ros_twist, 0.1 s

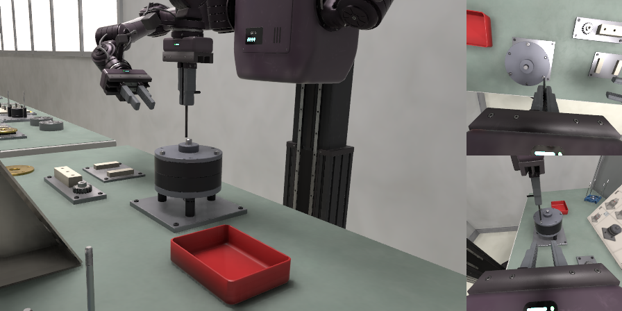R 386 -138 191, 0 89 -46, 100 0 0, 28. L 375 24 216, 0 0 -100, 0 -100 0, 5. Base. Camera 855 725 293, -64 -74 -22, -76 65 4

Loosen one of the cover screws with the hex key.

right_twist: {linear: {x: 0.000, y: 0.000, z: 0.000}, angular: {x: 0.00, y: 0.00, z: 0.00}}
right_gripper: {position: 0.028}
left_twist: {linear: {x: 0.005, y: 0.016, z: -0.017}, angular: {x: 0.00, y: 0.00, z: 0.00}}
left_gripper: {position: 0.000}
cmd_vel: {linear: {x: 0.000, y: 0.000}, angular: {z: 0.00}}
